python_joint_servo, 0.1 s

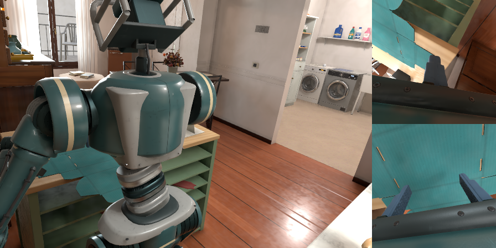R joints 58 15 -62 70 55 -95 -133, 534 -87 86, 0 0 -100, -1 -100 0, 95. L joints -9 34 -6 129 39 -75 32, 391 214 91, 48 -33 -81, 0 93 -37, 0. Torso joints 454. Base. Camera -579 383 663, 69 -63 -36, -65 -76 10
right.servo_j([1.015, 0.260, -1.078, 1.228, 0.955, -1.664, -2.325])
right.gripper.move(0.095)
left.servo_j([-0.155, 0.589, -0.107, 2.248, 0.682, -1.313, 0.563])
left.gripper.move(0.000)
torso.move(0.454)
base.move(0.000, 0.000, 0.000)

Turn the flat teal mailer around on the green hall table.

right.servo_j([1.004, 0.252, -1.085, 1.197, 0.946, -1.635, -2.341])
left.servo_j([-0.153, 0.588, -0.108, 2.248, 0.682, -1.315, 0.563])
